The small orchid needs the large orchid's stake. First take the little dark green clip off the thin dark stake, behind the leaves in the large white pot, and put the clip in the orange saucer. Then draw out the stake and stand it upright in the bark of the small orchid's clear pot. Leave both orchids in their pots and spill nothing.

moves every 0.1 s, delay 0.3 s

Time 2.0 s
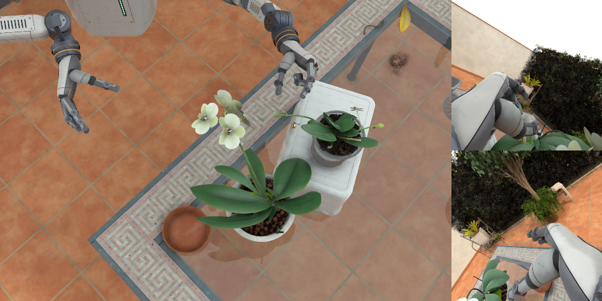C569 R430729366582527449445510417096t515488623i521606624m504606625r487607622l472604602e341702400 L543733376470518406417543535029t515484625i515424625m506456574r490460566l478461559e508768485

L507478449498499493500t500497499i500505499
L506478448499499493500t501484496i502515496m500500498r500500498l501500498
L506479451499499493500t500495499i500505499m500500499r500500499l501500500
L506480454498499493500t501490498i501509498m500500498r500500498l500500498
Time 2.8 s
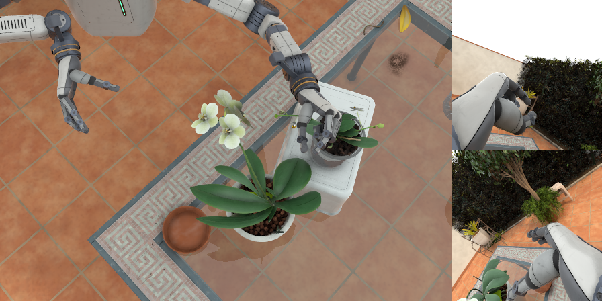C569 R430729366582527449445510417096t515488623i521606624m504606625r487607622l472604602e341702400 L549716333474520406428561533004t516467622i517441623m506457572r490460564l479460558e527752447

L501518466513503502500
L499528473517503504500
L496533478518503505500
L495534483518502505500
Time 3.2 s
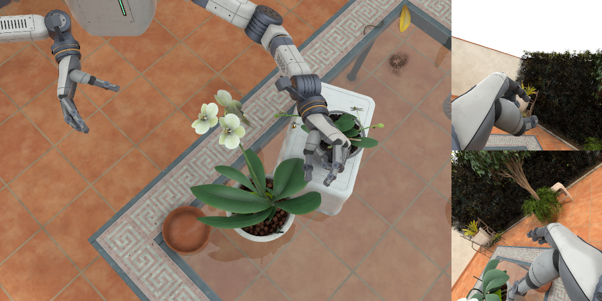C569 R430729366582527449445510417096t515488623i521606624m504606625r487607622l472604602e341702400 L551716317473531409430559540017t515476625i515431625m506456574r490460566l479461559e528741432

L494535487519500504500
L493535491519497503500
L492535493518496502500
L491533496518494501500
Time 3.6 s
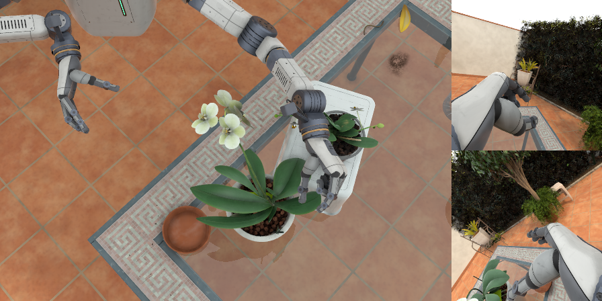C569 R430729366582527449445510417096t515488623i521606624m504606625r487607622l472604602e341702400 L549731309467551421428541556017t515476625i515431625m506456574r490460566l479461559e523738421

L490533499518493500500
L490532500517492499500
L491533501517492499500
L491533500518492500500
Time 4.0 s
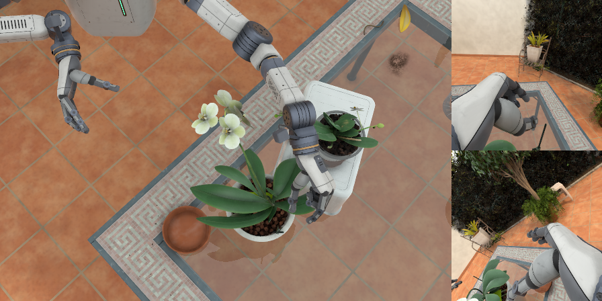C569 R430729366582527449445510417096t515488623i521606624m504606625r487607622l472604602e341702400 L546747307470570435423522560017t515476625i515431625m506456574r490460566l479461559e520736415

L491533500518492500500
L491530500516493500500
L493525500513494499500
L495516500509496499500
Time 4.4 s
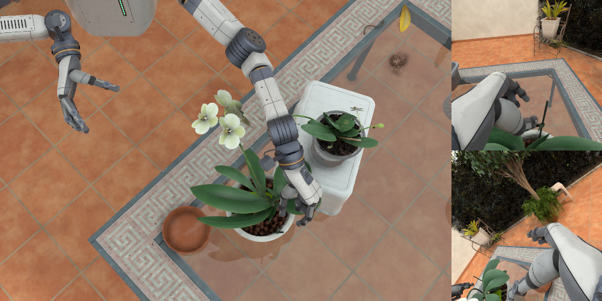C569 R430729366582527449445510417096t515488623i521606624m504606625r487607622l472604602e341702400 L542761308477585452416507554017t515476625i515431625m506456574r490460566l479461559e515736410

L497508500
hold
hold
L500500500
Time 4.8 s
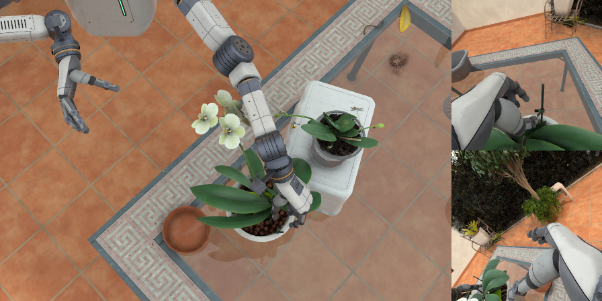C569 R430729366582527449445510417096t515488623i521606624m504606625r487607622l472604602e341702400 L539771308481592465412499548017t515476625i515431625m506456574r490460566l479461559e507733403

L499503499t500495499i500502500
L499509498t501491498i501506499m500500498r500500498l500500499
L498513497t500497500i500501500m500500499r499500500l500501500
L497515497t500503501m500500501r500500501
L498514497m500500501l500500501
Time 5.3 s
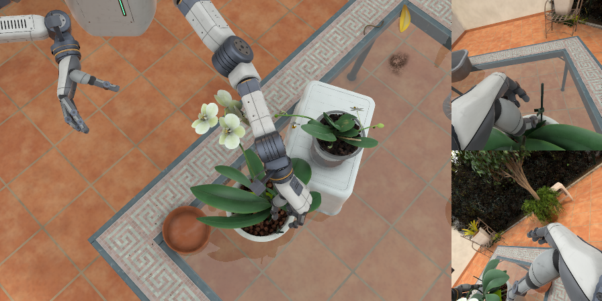C569 R430729366582527449445510417096t515488623i521606624m504606625r487607622l472604602e341702400 L539771308481592465412500548016t515475624i515431625m506456574r490460566l479461559e507733402

L498514497
L498510497t499505500
L498506498501501500500
Lt499507500
